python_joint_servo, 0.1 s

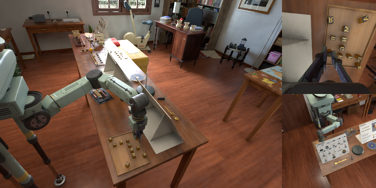R joints -24 103 82 97 -103 -96 10, 690 -227 70, 0 0 -100, -100 -9 0, 12. Torso joints 548. Base. Camera 457 -680 746, 37 71 -60, 90 -42 6
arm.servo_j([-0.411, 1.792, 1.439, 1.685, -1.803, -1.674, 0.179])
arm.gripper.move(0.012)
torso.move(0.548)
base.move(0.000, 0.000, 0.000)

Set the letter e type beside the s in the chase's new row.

arm.servo_j([-0.419, 1.824, 1.403, 1.663, -1.844, -1.715, 0.212])
arm.gripper.move(0.009)
torso.move(0.551)
